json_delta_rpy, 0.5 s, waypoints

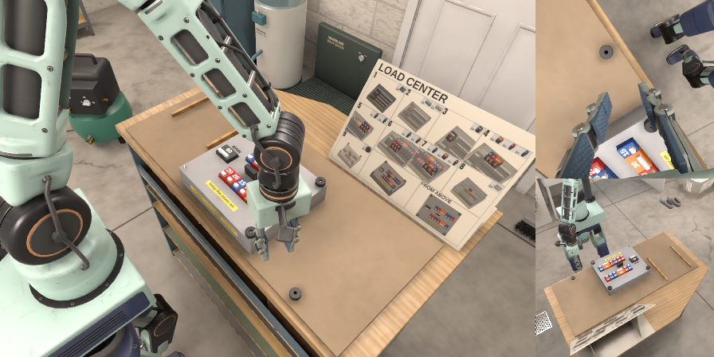R 337 -156 138, -1 0 -100, -94 34 1, 42. Base. Camera 80 -432 774, 43 50 -75, 75 -66 -1

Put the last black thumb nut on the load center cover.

{"arm": {"position": {"x": -0.4, "y": -49.5, "z": -5.0}, "rotation": {"roll": 0.5, "pitch": -0.3, "yaw": 57.2}}}
